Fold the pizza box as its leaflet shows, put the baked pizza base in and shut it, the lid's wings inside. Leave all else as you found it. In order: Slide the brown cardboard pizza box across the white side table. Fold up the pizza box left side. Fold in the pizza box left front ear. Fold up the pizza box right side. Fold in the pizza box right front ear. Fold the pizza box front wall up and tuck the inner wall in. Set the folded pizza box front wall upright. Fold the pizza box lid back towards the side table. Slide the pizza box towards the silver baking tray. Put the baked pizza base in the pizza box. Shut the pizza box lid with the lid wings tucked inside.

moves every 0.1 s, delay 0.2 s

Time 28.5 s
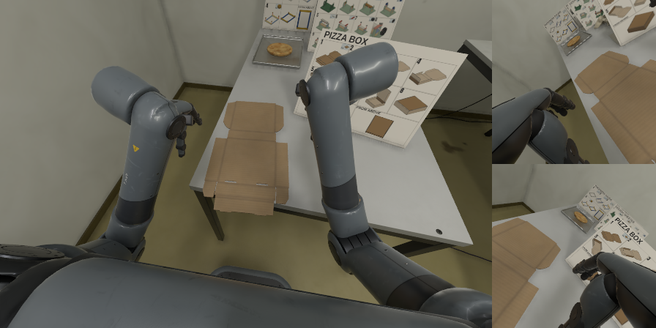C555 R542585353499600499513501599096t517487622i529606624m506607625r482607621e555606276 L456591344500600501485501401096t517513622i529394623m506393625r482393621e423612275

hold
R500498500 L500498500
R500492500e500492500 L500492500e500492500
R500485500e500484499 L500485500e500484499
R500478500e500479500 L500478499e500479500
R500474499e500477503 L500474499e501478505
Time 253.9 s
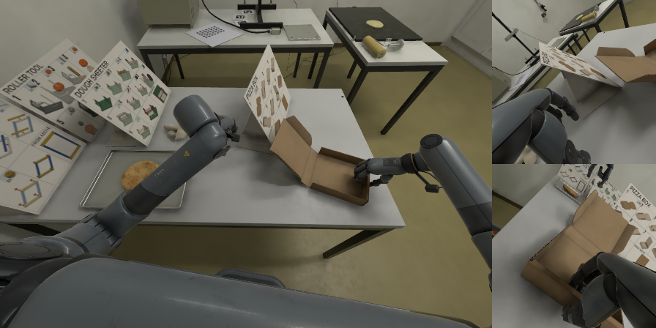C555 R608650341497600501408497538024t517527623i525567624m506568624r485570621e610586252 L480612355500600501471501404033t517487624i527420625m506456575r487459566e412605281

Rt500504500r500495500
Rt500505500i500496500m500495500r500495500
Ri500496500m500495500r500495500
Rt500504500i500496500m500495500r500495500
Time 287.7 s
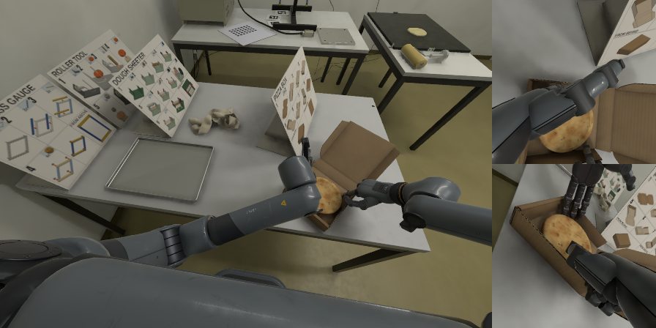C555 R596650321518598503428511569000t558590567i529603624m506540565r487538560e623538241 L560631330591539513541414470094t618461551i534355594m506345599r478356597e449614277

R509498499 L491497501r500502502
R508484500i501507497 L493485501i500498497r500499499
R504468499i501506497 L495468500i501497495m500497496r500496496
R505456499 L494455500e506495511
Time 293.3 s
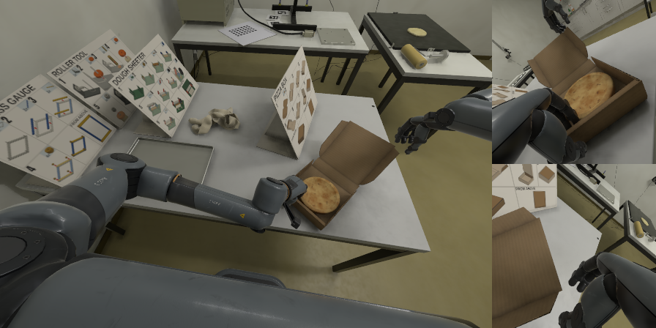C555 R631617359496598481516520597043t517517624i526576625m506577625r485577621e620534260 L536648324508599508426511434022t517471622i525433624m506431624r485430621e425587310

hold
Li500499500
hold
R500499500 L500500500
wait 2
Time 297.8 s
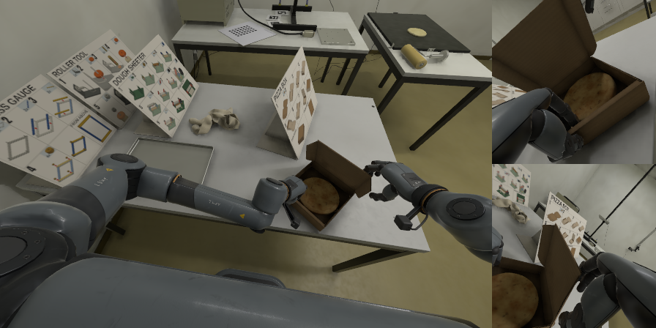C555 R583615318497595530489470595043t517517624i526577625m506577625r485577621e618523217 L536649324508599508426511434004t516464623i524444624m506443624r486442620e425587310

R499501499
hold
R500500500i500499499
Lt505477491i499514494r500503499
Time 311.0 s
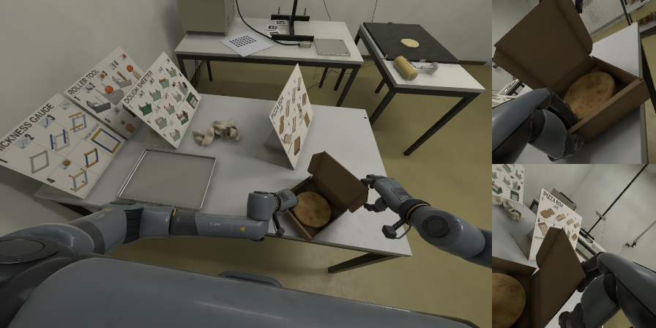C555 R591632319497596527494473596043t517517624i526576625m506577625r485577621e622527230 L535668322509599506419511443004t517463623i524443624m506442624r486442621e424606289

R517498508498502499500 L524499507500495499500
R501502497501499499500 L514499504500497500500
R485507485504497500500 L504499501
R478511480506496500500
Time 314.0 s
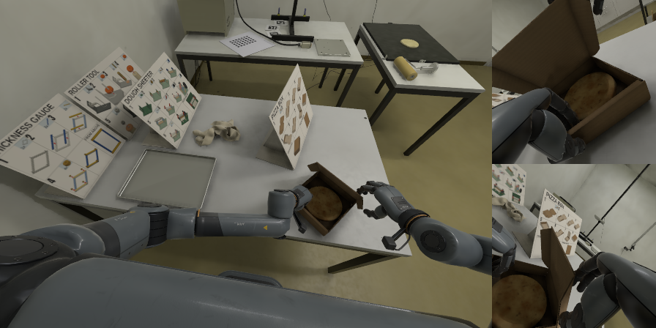C555 R591636316497595532492468594043t517517624i526576625m506577625r485577621e622530231 L547669326509599507424511436019t516471624i525436624m506435624r486435621e437608289

hold
Lm500498500
hold
hold
hold
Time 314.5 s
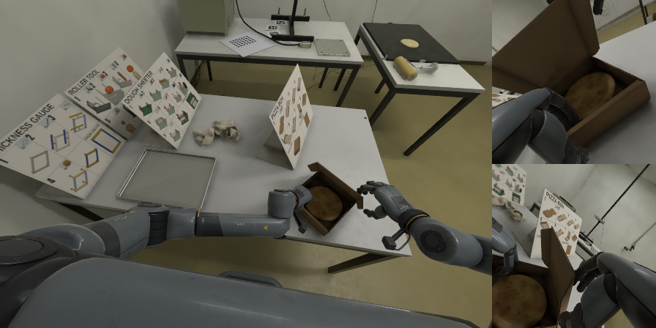C555 R591636316497595532492468594043t517517624i526577625m506577625r485577621e622530231 L547669326509599507424511436042t516483624i526424624m506424624r485424621e437608289

Ri500499501
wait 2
Ri500499500 L500489500e496497506
L499469500501502500500e492493513
L496456503501507499500e485486520
L492452509501515497500e478476528
L490453513501520496500e474466533
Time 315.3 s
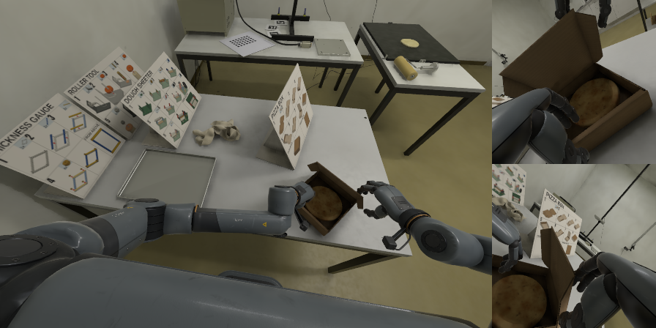C555 R591636316497595532492468594043t517517624i526576625m506577625r485577621e622529231 L547659326510599508422512438042t516483624i526424624m506424624r485424621e435607292

Ri500499499 L489453515501522496500
L489453516501523496500
L490454517501524496500
R500500499 L496458522501524496500
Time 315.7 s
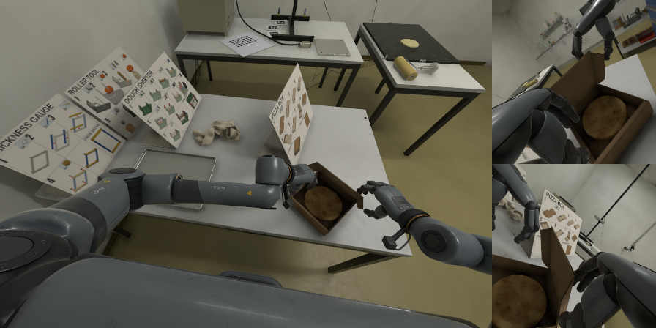C555 R591636316497595532492468594042t517517624i526576625m506577625r485577621e622530231 L543640331517598506409518463042t516483624i526424624m506424624r485424621e425593304

L505468529500521495500e506447528
L512474538500519494500e518469519
L518477541500519493500e529493511
Ri500500501 L518481534500516493500
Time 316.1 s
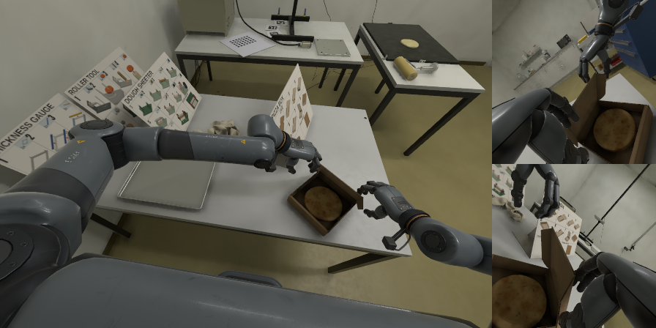C555 R591636316497595532492468594042t517517624i526576624m506577625r485577621e622530231 L543624342524597501403524495042t516483624i526424624m506424624r485424621e422570318

L510489517499509496500
hold
hold
hold
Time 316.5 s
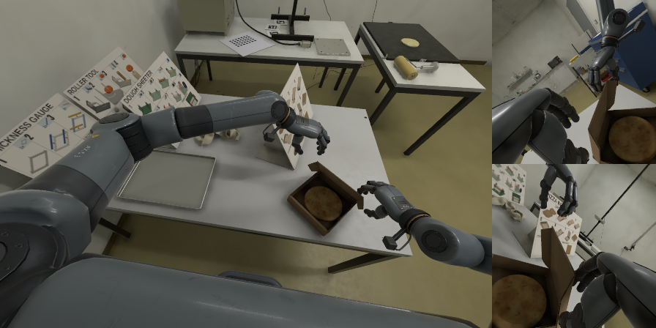C555 R591636315497595532492468594043t517517624i526576625m506577625r485577621e622529230 L549617353531595495406532513042t516483624i526424624m506424624r485424621e432569321

hold
L508515503500503499500
Ri500500499 L516528505500506498500
L518533504500506497500
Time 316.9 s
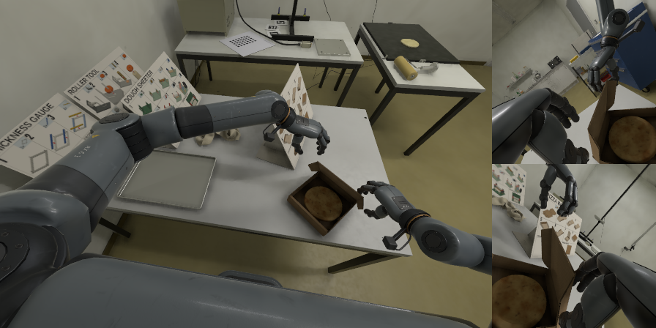C555 R591636315497595532492468594043t517517624i526576625m506577625r485577621e622529231 L549618353531595495406532514042t516483624i526424624m506424624r485424621e433569321

L517530504500505497500
L512528502
R498500499 L508524501
R494504498501499500500 L501517496
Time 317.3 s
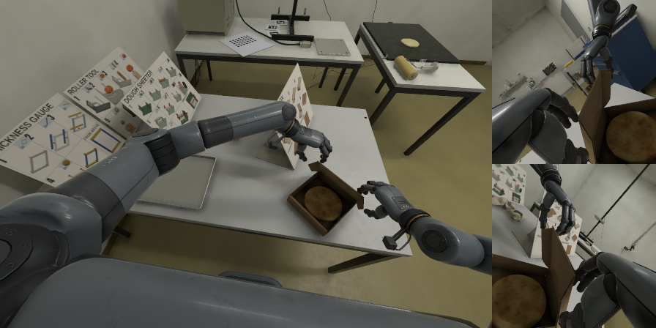C555 R591636315497595532492468594043t517517624i526576624m506577625r485577621e622529230 L557631355534593491409536521042t516483624i526424624m506424624r485424621e445576319

R490507498502499500500 L497510491e494502499
R489505501 L499505490
R491503505 L503503490i500499500
R492502507 L505501490
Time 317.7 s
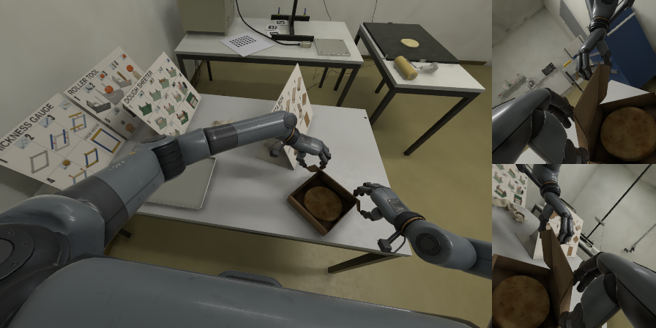C555 R588638315497594533491467594043t517517624i526576624m506577625r485577621e623531232 L558638352534594492409535521042t516483624i526424624m506424624r485424621e448580317

R492500509 L507500490t501499500
R492500508 L506500491
R492501506t501504500i500500501 L504501491
R490505501502500500500t501506500m500499500r500496500 L499505490499500498500t502494500i500501500r500504500
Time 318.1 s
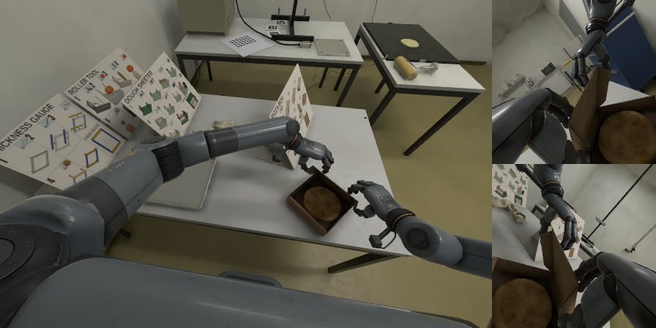C555 R585639318497594533491467594046t516514624i526576624m506577625r485577621e623533236 L560639349534594492409535521046t515486624i526423624m506424624r485424621e448580317

R488509496504500501500t502511499i500497500m500498499r501494500 L494510489499500496500t502489499i500503500m500502500r500505500
R488511493505500501500t502514498i500495499m500497499e501510513 L492511490499500496500t502485499i500505500m500503500
R490510494504500500500 L493510492499500496500t502485498
R493507497t503511499 L496507495t502488499r500501500
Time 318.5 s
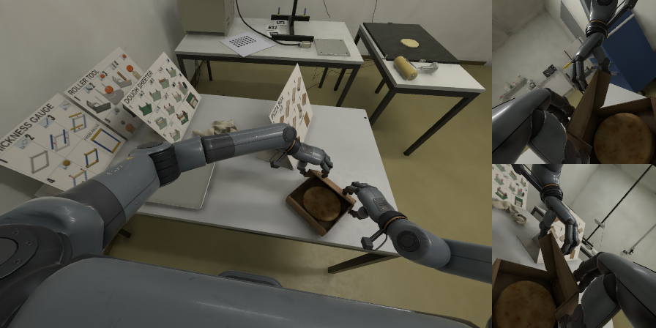C555 R581642317496593536491464593046t515513624i526576625m506576624r485572621e623536239 L558642345537592492410538521046t515486624i526424624m506424624r485427621e445583315

Rt503507500i500495500 L499506495499501500500t502493499i500504500
R497505501499499501500t503505500 Lt501497500i500503500m500499500
Rt503504500i499495499m500501500 Lt501498500i500502500
Lt501499500m500498500
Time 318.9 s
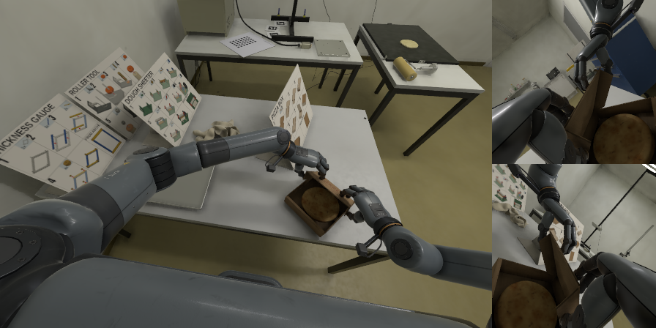C555 R580643316497592539492461591043t515516623i526578625m506574624r485571621e624538242 L557643345541591491411542520041t516482623i526423625m506426624r485429621e443586314

Ri499496500 Li500501500
Rt504504500 Lt501499500
Rt504505500i499495500
R498504502t504506500i499494499m500499500 L501505497i500501500
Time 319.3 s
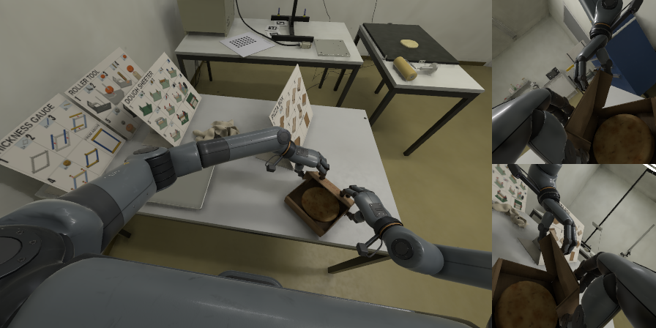C555 R580643316496592539491461592045t515516623i526579624m506575624r485571621e624538242 L557643345541591491411541520044t515484623i526423625m506425624r485429621e442586314

R498499505498500500500 L502500500500502502500
R498494508497501500500 L504495503500503504500
R501491511497501500500 L508491506501502504500t502497500i500502500
R506489511497500500500 L511489507501500503500t502494500
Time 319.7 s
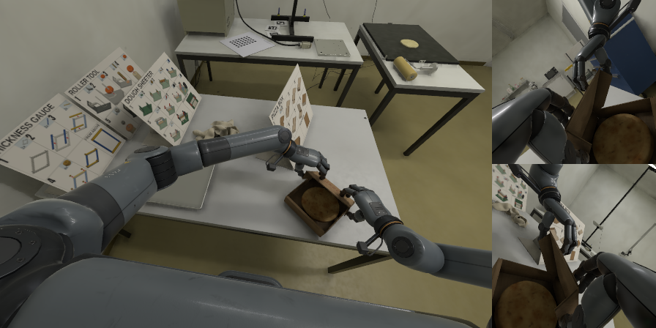C555 R580642317496593537492463592044t515514623i526576624m506574624r485571621e624538241 L557642345539592490411540521045t515486624i526423625m506424624r485429621e443585314

R508489511497500500500i500499501m500501501 L513490505501500503500t502491499i500502500m500501500
R507491510497500500500t501507500 L512491504501500503500
R503494507 L508495502
R500497504t500506500 L505498500t501492500
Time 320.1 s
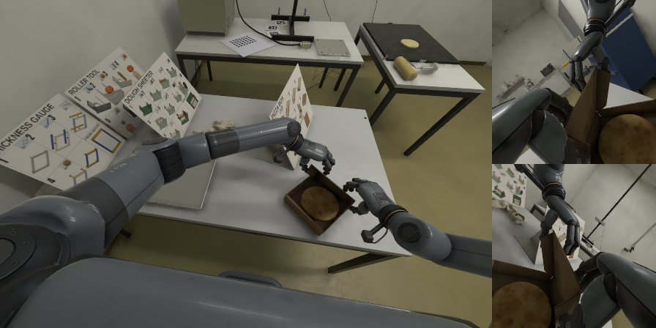C555 R582638321497595533492467594044t517514624i526575624m506575624r485571621e623535239 L561638348534594492409535522045t516487624i526424625m506425624r485429621e448581316

Rt500505500i500501500 L502499498500501500500t501493500
L502499498t500494500i501500500
R499500501500500500500t501505500m500501500 Lm500499500
R499500501i500501500 Lt500495500i500499500
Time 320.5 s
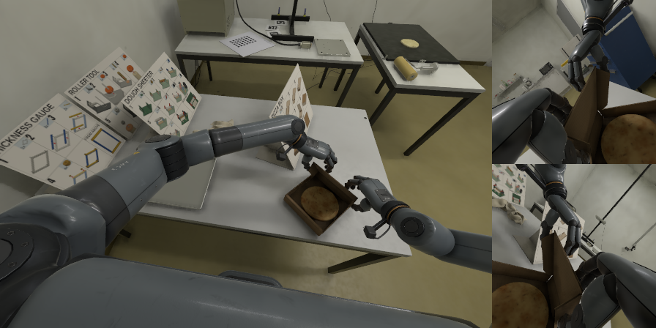C555 R583637322497595531492468595046t516512624i526575625m506575625r485571621e623534238 L562638349532594492409533523045t516486624i526425625m506425624r485429621e450579317

Rt501505500
hold
R497500504t501506500m500499500 L502500498t501493499i500501500
R495500506t501507500i500499500 L502500497t502491499m500501500
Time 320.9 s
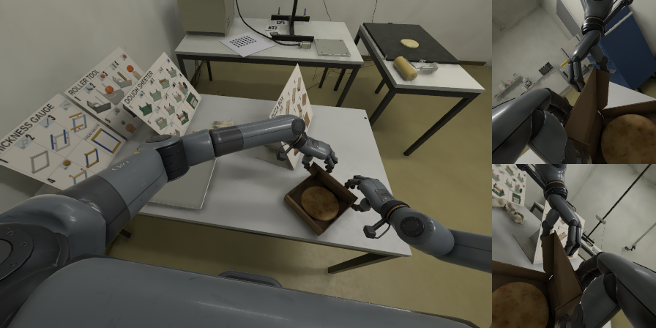C555 R583637322497595531492469595047t516512624i526576625m506576625r485571621e623534238 L562638349532594492409533523047t515487624i526424625m506424624r485429621e451579317

R495500506t502510499 Li500502500
R496500506t502512499i500498500
Rm500499500
R497499503t502511499
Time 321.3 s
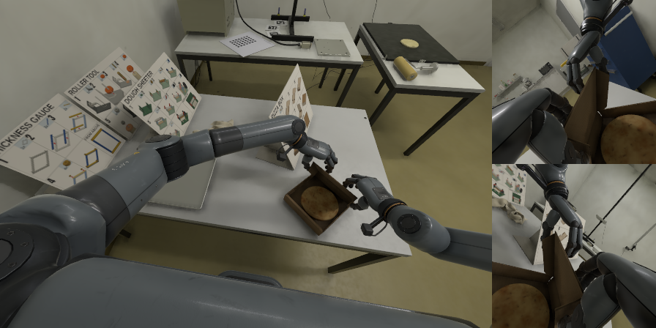C555 R582638323497595531492469595047t515512624i526575625m506575625r485571621e623534239 L562638349532594492409533523046t515487624i526425625m506425624r485429621e451579317

Rt502509500i500500499 Lt501492500i500499500
Rt502508500i500501500m500501500 Lt501493500
Rt502507500 Lm500499500
R498500501t502506500 L501500497
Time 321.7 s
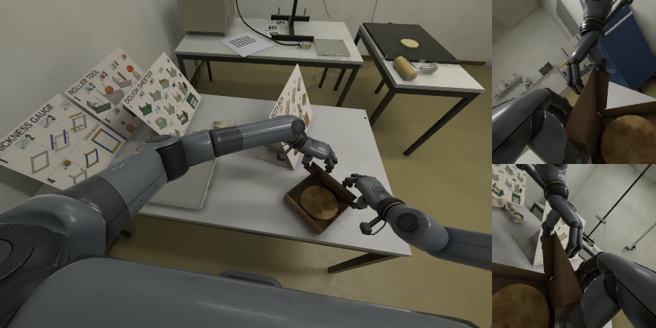C555 R582638324497595531493469595046t515512624i526574624m506574625r485571621e623535240 L562638349532594492409533523046t515488624i526425625m506425624r485429621e450579317

R495503498501500500500i500501500 L498503495499501499500
R491506495502501500500t502508500 L495507493499501498500t502491499
R489509493503501500500t503509500i500499500m500499500 L492509491499501497500i500501500m500501500
R489510493504500500500t503511499i500498500 L491510491499501496500t503490499
R489512493504500501500 L491512491499501496500e489509496
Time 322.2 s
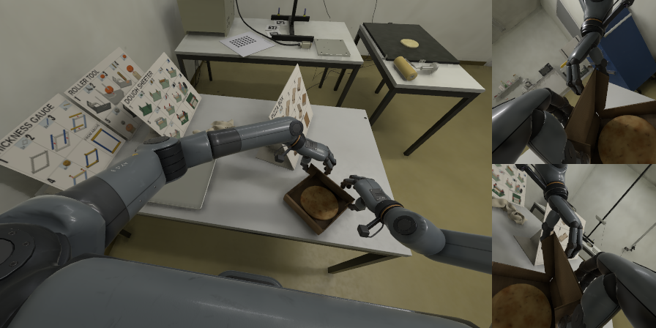C555 R580639322498595532493468594047t515512624i526576625m506575625r485571621e623536241 L560639347533594491409534523047t515488624i526424625m506424624r485429621e449581316

R489512493504500501500t504509499 L492513491499500497500t503491500
R490512494504500500500t504507500i500499500 L492513492498500497500t503492500
R492510495503500500500t504505500m500501500e499511511 L493511493498500497500t503493500
R494506497502500501500t503505500e499505509 L496507495499500498500t503494500i500501500m500499500
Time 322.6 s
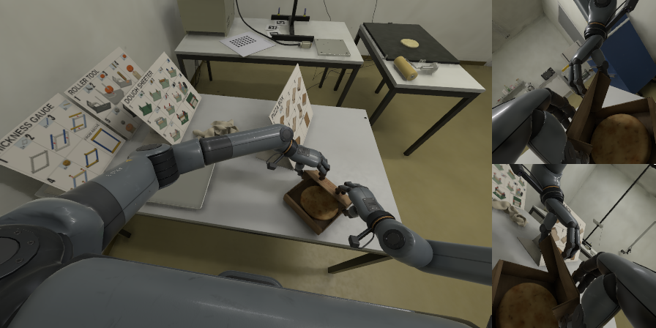C555 R576643319497593537493462592045t515514624i526576625m506574625r485571621e624540244 L556644344538592490411539523045t514487623i526424625m506425624r485429621e444584314

Rt503504500i500500499 Lt503495500
Lt503496500
Rt502504500i500501500 Li500500499
R498501500 L500501498t502497500i500500499
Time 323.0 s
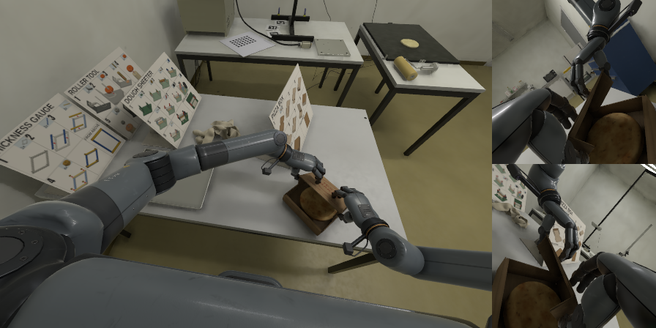C555 R574646317497591540493460591045t515513624i526575625m506575625r485571621e623543247 L554647343541591489412542523045t514486624i526424625m506425624r485429621e442587312

R495507493502501500500t502502500i500502501m500503500r500503500 L492507497499501498500t501499500i500500501
R492513485503501500500t502499500i501505501m500506500r499509500e500518499 L484514498499501497500t500501500i500500501r500499500e495506496
R491517483t502496500i501507500m500509500r499512500e500520499 L481518500i500499501m500498500r500498500e491510492
R494519485t502496500i501506500r499511500 L481519502t500501500i500498500m500497500r500497500e493511492
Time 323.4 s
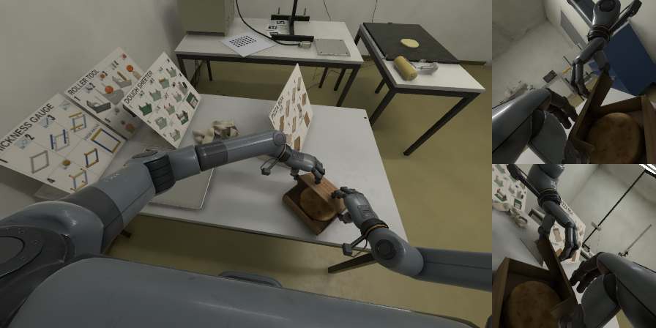C555 R573648316497591541494459591046t515513624i526577625m506576625r485571621e623544248 L553648342542590489413543523046t514487624i526424624m506424624r485429621e440588311

R497519487498500500500 L483519504500500502500t500502500i500498500m500497500r500497500
R499517489496500500500 L486518506501500504500t501505500i500495499m500493500r499493500
R498518493495500500500i500501500 L491519503501500505500t502504500i500496499r499489500
R496517497496500500500 L494518500501500504500t502502500i500497499m500495500
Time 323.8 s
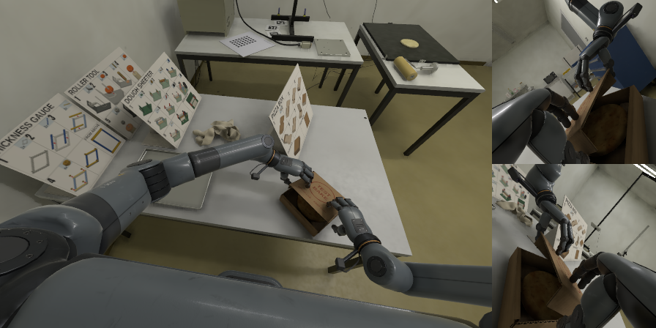C555 R571655310498591542494458591058t517510624i527584625m506584625r484584621e623552248 L545655343542590488413544524051t514488624i527419625m506422624r485426621e438592309

R496515499496500500500 L497515498501500504500
R497513499497500500500 L499513498501500503500
R499512500498500500500 L500512498501500502500i500501501
R499511500498500500500 L500510498501500502500
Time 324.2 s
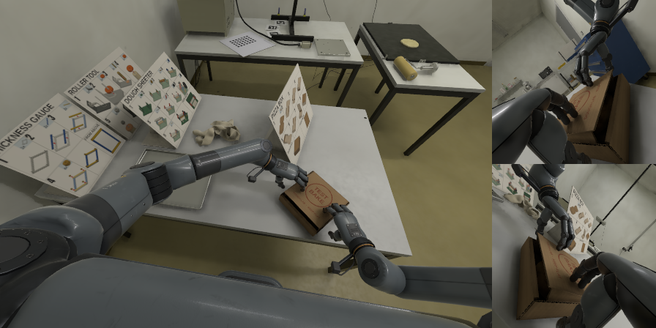C555 R570663308497593536494464593059t517509624i527585625m506585625r484585621e622556250 L542663344537592489411538524060t516492624i527415624m506416624r484416621e439592308

L500506499
R500503499 L500503500500500501500
R500503500499500500500
Lm500500501
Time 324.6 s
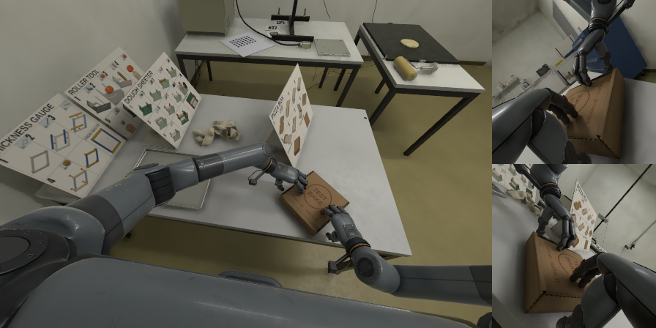C555 R569666308498594534494466594060t517509624i527585625m506585624r484585621e621559252 L542667343535593491410536525060t516492624i527415625m506415624r484415621e440593308

Rm500498501 L500502500t501499500
hold
R500500499t500497500i500503500m500502501r500503500 L500499500t501503500i500497500m500497501r500496500
R503487498t500491500i501508500m500509501r499509500 L496484501t500509500i501491500m500490501r499491500
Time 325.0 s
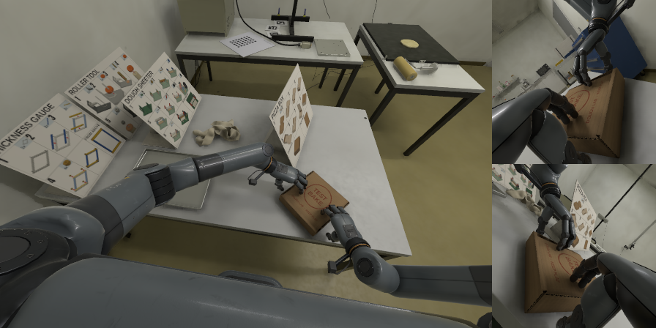C555 R569666308498594535494465594060t517509624i527585625m506585624r484585621e621559252 L542667343535593491410536525060t517491624i527415625m506415624r484415621e441593308

R506472496t500486500i501514500m500516500r499513500 L491468502t500514500i501486500m500483500r499488500e475485510
R511464494t500487500i501510500r499512500 L483461501t500513500i501490500m500487499r499489500e468481510
R515464492i501508500m500508499r499508500 L477462499i501492500r499492500
R518465493 L475463499m500499500
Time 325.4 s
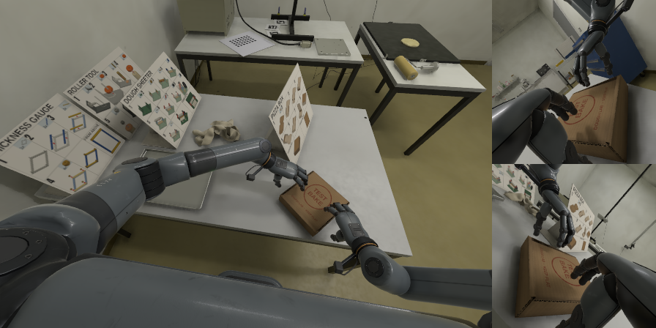C555 R571658306498594534494466594082t517498624i528596625m506597625r483595621e622553248 L539658343534594491410535525082t517502624i528404625m506402625r483405621e434590309

R519467494 L475464500
R518468494 L476465500
R517470494m500499500 L478468500e474482500
R510482496 L486480499
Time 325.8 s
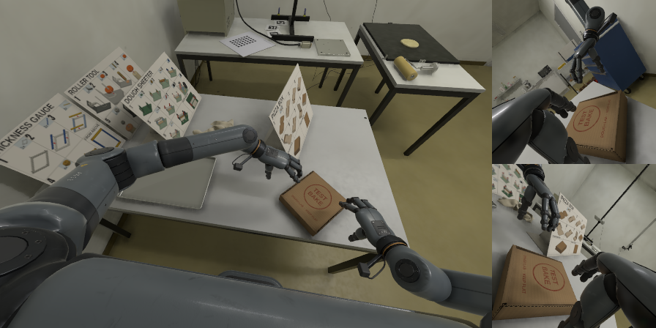C555 R579643303498594533494466594092t517493624i529601625m506602625r483600621e624537235 L528642343534594491410535525092t517507624i529399625m506399625r483399621e420583311

R503494498
hold
hold
hold
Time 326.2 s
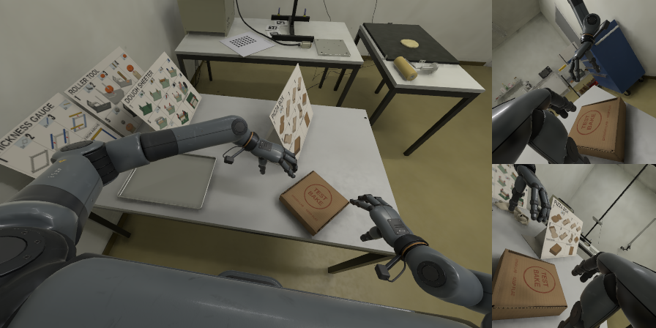C555 R583636302498594534494466594091t517493624i529601625m506601625r483600621e622529226 L524634343534594491410535525092t517507624i529399625m506399625r483399621e413578311

L499499500
hold
L499499500
hold
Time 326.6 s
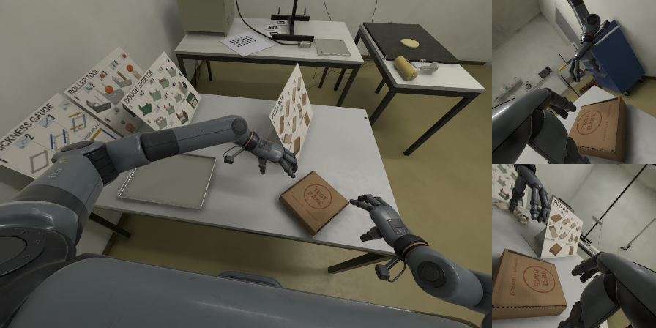C555 R583637302498594534494466594091t517493624i529601625m506601625r483600621e622529226 L523634343534594490410535525092t517507624i529399625m506399625r483399621e413578311

hold
hold
hold
hold
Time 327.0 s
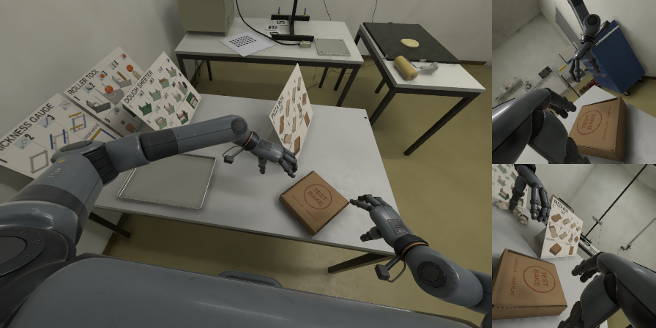C555 R583637301498594534494466594091t517493624i529601625m506601625r483600621e621529226 L523634343534594490410535525092t517507624i529399625m506399625r483399621e412578311

hold
hold
hold
hold
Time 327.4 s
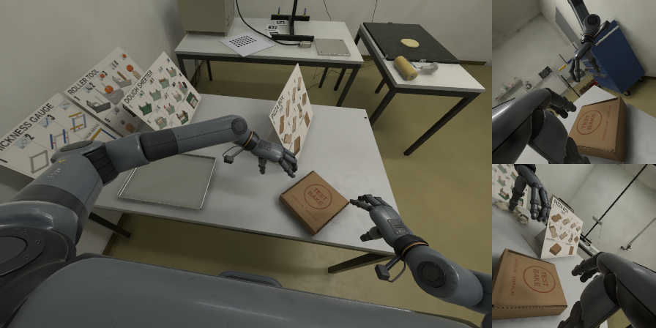C555 R583637301498594534494466594091t517493624i529601625m506601625r483600621e622529226 L523634343534594490410535525092t517507624i529399625m506399625r483399621e412578311

hold
hold
hold
hold
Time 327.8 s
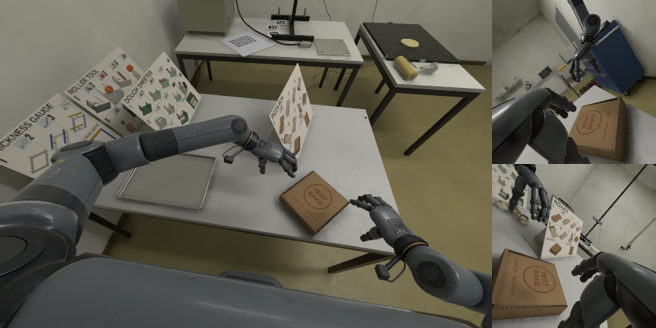C555 R583637301498594534494466594091t517493624i529601625m506601625r483600621e621529226 L523634343534594490410535525092t517507624i529399625m506399625r483399621e412578311

done
